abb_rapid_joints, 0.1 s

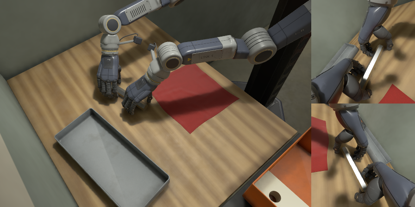R joints 16 67 -40 25 66 -62 -54, 711 -193 837, 0 0 -100, 70 72 0, 56, tips 15 11 124, 21 83 125, 4 83 125, -13 83 122, -27 84 109. L joints -28 61 7 32 -11 -56 7, 683 -79 837, 0 0 -100, -95 31 0, 56, tips 15 -11 124, 21 -82 125, 4 -82 125, -12 -83 122, -28 -85 109. Torso joints 554. Base. Camera 927 405 1574, -32 -49 -81, -80 60 -5
T_ROB_R: MoveAbsJ [15.8,67.5,-40.3,24.7,66.2,-62.3,-54.1], vmax, fine, tool0;
T_ROB_R: g_MoveTo 56.4;
T_ROB_R: Set_thumb [15.2,11.2,124.3];
T_ROB_R: Set_index [20.9,82.6,125.3];
T_ROB_R: Set_middle [3.8,82.6,125.4];
T_ROB_R: Set_ring [-12.5,82.6,121.7];
T_ROB_R: Set_little [-27.3,84.2,109.1];
T_ROB_L: MoveAbsJ [-27.8,60.7,7.2,32.4,-10.5,-55.9,7.0], vmax, fine, tool0;
T_ROB_L: g_MoveTo 55.8;
T_ROB_L: Set_thumb [15.3,-11.3,124.2];
T_ROB_L: Set_index [21.0,-81.9,125.4];
T_ROB_L: Set_middle [4.1,-82.4,125.2];
T_ROB_L: Set_ring [-12.4,-82.8,121.7];
T_ROB_L: Set_little [-27.6,-84.8,109.3];
Set_torso [554.2];
Set_base [0.0,0.0,0.0];

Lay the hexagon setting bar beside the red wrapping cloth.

T_ROB_R: MoveAbsJ [15.4,67.8,-40.0,23.7,66.5,-62.3,-55.0], vmax, fine, tool0;
T_ROB_R: g_MoveTo 32.7;
T_ROB_R: Set_thumb [15.2,24.1,124.3];
T_ROB_R: Set_index [21.0,70.1,125.3];
T_ROB_R: Set_middle [3.8,70.2,125.4];
T_ROB_R: Set_ring [-12.5,70.2,121.7];
T_ROB_R: Set_little [-27.3,71.6,109.1];
T_ROB_L: MoveAbsJ [-27.9,60.9,7.1,32.1,-10.9,-55.8,7.6], vmax, fine, tool0;
T_ROB_L: g_MoveTo 32.8;
T_ROB_L: Set_thumb [15.3,-23.7,124.2];
T_ROB_L: Set_index [21.0,-69.4,125.4];
T_ROB_L: Set_middle [4.1,-69.9,125.2];
T_ROB_L: Set_ring [-12.4,-70.4,121.7];
T_ROB_L: Set_little [-27.6,-72.8,109.3];
